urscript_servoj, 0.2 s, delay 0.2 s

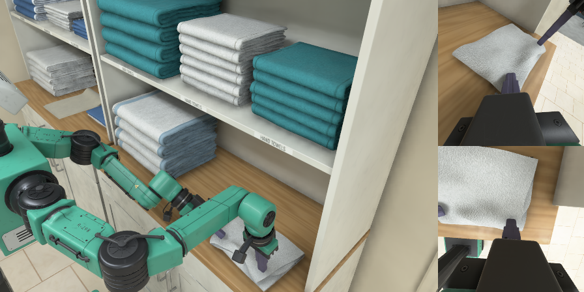R joints 86 84 -88 85 89 -79 1, 451 -527 46, 17 0 -98, 0 -100 0, 0. L joints 73 -19 -104 61 47 -25 61, 461 -358 30, 31 -76 -58, -77 -55 31, 0. Torso joints 680. Camera -37 -865 810, 58 60 -55, 72 -69 0
servoj([1.5073, 1.4649, -1.5310, 1.4822, 1.5602, -1.3722, 0.0148]) # right
rq_move(255) # right
servoj([1.2708, -0.3374, -1.8076, 1.0715, 0.8168, -0.4426, 1.0729]) # left
rq_move(255) # left
set_torso([0.680])

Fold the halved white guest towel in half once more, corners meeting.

servoj([1.4738, 1.4839, -1.5381, 1.6010, 1.5393, -1.3365, 0.1170]) # right
servoj([1.2722, -0.3427, -1.8112, 1.0628, 0.8306, -0.4431, 1.0657]) # left
